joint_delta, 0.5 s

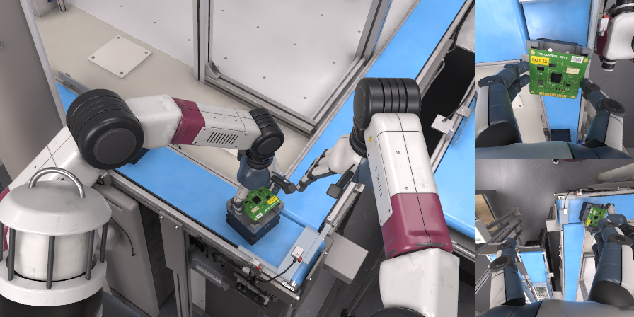R joints 152 26 51 77 139 97 126, 530 -205 371, 0 0 -100, 0 100 0, 126, tips 0 -75 145, 23 74 147, 0 74 147, -23 74 147. L joints 137 -14 25 72 -12 -57 23, 592 -7 109, 2 -2 -100, -99 17 -2, 81, tips 0 51 145, 23 -46 147, 0 -47 147, -23 -90 139. Torso joints 205. Camera 22 -271 1088, 52 29 -80, 55 -83 6

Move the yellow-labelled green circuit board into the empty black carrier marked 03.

L493499495505500511504485t500496500i500503500m500504500r500497498
